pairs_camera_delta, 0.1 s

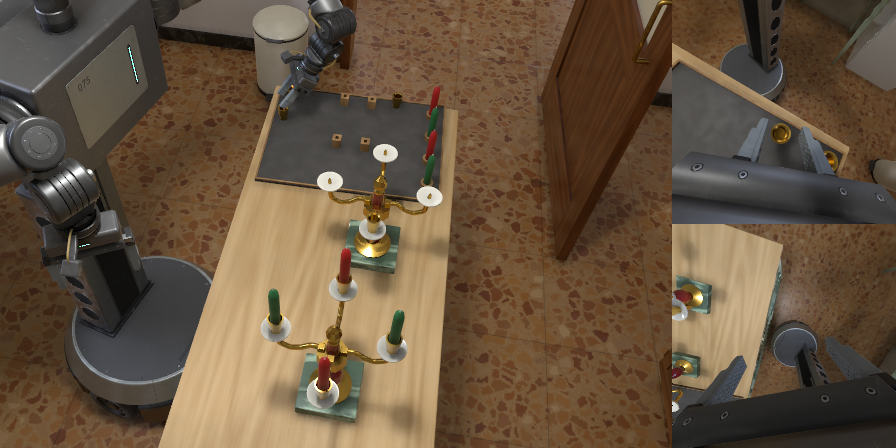R -398 79 1134, -4 61 79, -94 25 -23, 110. L -148 -357 1902, -60 56 57, -17 -78 60, 44. Base. Camera 2200, 4 -61 -79

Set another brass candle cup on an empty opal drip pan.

R: position x=+0 y=+0 z=+0 rotation rx=+0.0 ry=+0.1 rz=-0.1 | L: position x=+0 y=+7 z=+10 | base forward=+0 left=+0 turn_left=+0.0
